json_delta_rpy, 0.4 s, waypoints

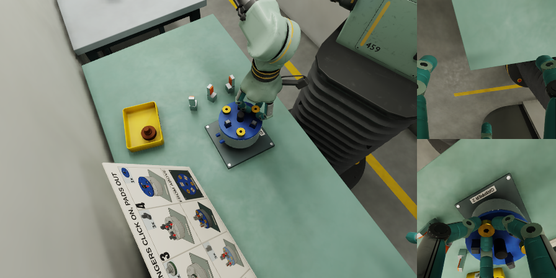R 408 -174 127, 0 -2 -100, 98 17 0, 18, tips 0 -17 146, 15 8 146, -15 9 146. L 486 304 217, 0 0 -100, 0 -100 0, 142, tips 0 82 147, 71 -41 147, -71 -41 147. Base. Camera 731 3 689, -28 -34 -90, -68 73 -6

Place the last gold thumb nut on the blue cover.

{"right": {"position": {"x": 0.0, "y": -0.8, "z": 10.7}, "grip": 0.16, "thumb": {"thumb_x": 0.0, "thumb_y": -1.9, "thumb_z": 0.2}, "index": {"index_x": 1.2, "index_y": 0.6, "index_z": -0.2}, "middle": {"middle_x": -1.1, "middle_y": 0.4, "middle_z": -0.2}}, "left": {"position": {"x": 0.5, "y": -0.4, "z": -0.1}, "rotation": {"roll": 0.0, "pitch": -0.1, "yaw": 0.0}}, "base": {"forward": -0.3, "left": 0.1, "turn_left": 0.0}}
